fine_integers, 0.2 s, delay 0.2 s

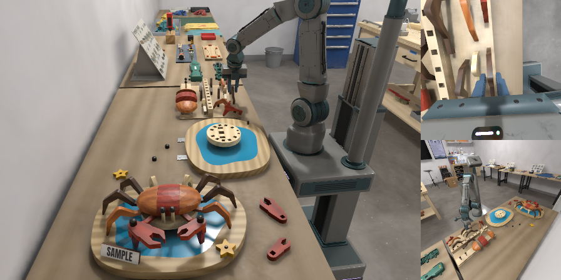R 300 -312 60, -1 -21 -98, -100 6 0, 21. Base. Camera 594 1050 593, -12 -86 -50, -99 14 0
30001,-31173,5991,20458,-21701,2147,2108,0,0,0

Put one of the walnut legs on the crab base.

30014,-31195,5928,20456,-21698,2154,8,-3,-2,-2
